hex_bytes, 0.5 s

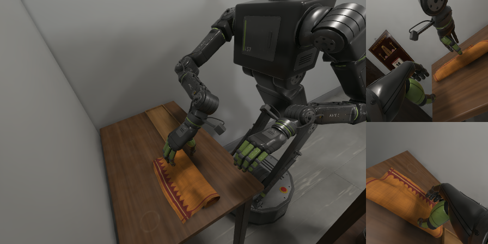R -70 474 416, -9 99 5, -88 -6 -48, 62, tips 15 8 124, 21 85 125, 4 85 125, -13 85 122, -28 88 109. L 136 456 356, -49 84 -25, 74 55 39, 52, tips 15 -13 125, 21 -80 125, 4 -80 126, -13 -81 122, -28 -83 109. Base. Camera 549, -8 60 80, 99 14 0

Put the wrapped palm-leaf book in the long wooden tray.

8617A082B80E7D481359A8008008008008008008008008008008008008008008007D48EC7B183E80B7FB754800800800800800800800800800800800800800800800800800800
